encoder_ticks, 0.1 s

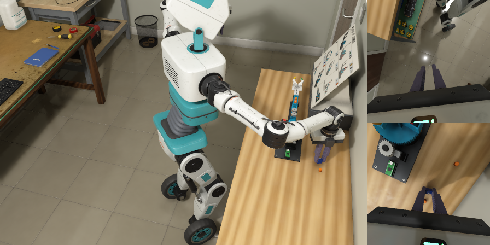R joints 88 80 -95 88 -90 83 -59, 422 -517 877, 0 0 -100, 93 -38 0, 22. L joints 118 75 -97 102 -79 108 -71, 398 419 1063, 0 0 -100, -99 16 0, 23. Torso joints 356. Base. Camera -533 -1307 2110, 27 69 -67, 92 -40 -4
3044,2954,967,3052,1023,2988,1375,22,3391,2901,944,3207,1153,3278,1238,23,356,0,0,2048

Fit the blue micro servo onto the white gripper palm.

3060,2957,982,3055,1025,3020,1375,1,3391,2901,944,3207,1153,3278,1238,23,356,0,0,2048
